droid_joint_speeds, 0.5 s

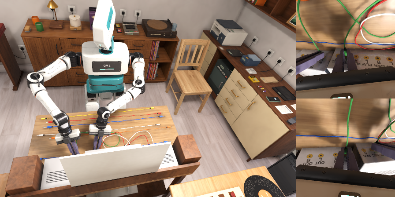R joints 96 41 -108 76 -86 49 -142, 656 -225 55, 41 22 -88, -1 97 24, 10. L joints 89 -5 -100 54 79 -57 68, 634 -109 55, 42 -23 -88, -1 97 -26, 10. Torso joints 306. Base. Camera 1222 -79 1151, -65 27 -71, 23 96 16

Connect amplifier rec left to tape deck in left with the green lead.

[-0.04, -0.06, 0.03, -0.14, 0.06, 0.02, -0.10, 1.00, -0.03, -0.06, 0.03, -0.17, 0.03, 0.01, -0.13, 1.00, 0.000, 0.000, 0.000, 0.000]
